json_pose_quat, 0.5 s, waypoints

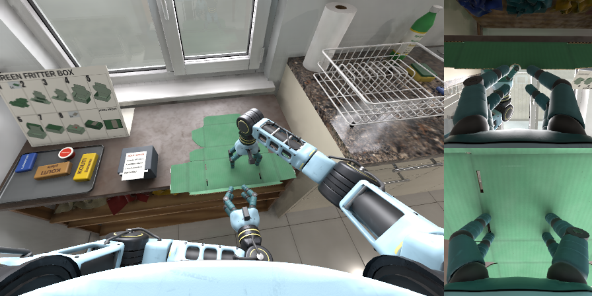R 487 -92 758, -7 -1 -100, -13 99 0, 85, tips 19 -50 131, 19 51 131, -19 51 131, -19 -51 131. L 329 -54 817, 92 13 -36, -14 99 0, 26, tips 18 21 131, 19 -21 131, -19 -21 131, -19 21 131. Base. Head 0 56. Camera 121 -1 1398, 56 0 -83, 0 -100 0
{"right": {"position": [0.487, -0.092, 0.758], "rotation": [0.037, 0.065, -0.997, 0.002], "gripper": 0.085, "thumb": [0.019, -0.050, 0.131], "index": [0.019, 0.051, 0.131], "middle": [-0.019, 0.051, 0.131], "ring": [-0.019, -0.051, 0.131]}, "left": {"position": [0.329, -0.054, 0.817], "rotation": [0.565, -0.057, 0.822, 0.040], "gripper": 0.026, "thumb": [0.018, 0.021, 0.131], "index": [0.019, -0.021, 0.131], "middle": [-0.019, -0.021, 0.131], "ring": [-0.019, 0.021, 0.131]}, "base": [0.000, 0.000, 0.000], "head": [0.000, 0.979]}

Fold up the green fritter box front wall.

{"right": {"position": [0.488, -0.092, 0.763], "rotation": [0.045, 0.068, -0.997, 0.003], "thumb": [0.019, -0.051, 0.132], "middle": [-0.019, 0.049, 0.132], "ring": [-0.019, -0.050, 0.131]}, "left": {"position": [0.364, 0.065, 0.838], "rotation": [0.438, -0.104, 0.890, -0.074], "gripper": 0.048, "thumb": [0.018, 0.032, 0.131], "index": [0.019, -0.031, 0.131], "middle": [-0.019, -0.032, 0.131], "ring": [-0.019, 0.032, 0.131]}}
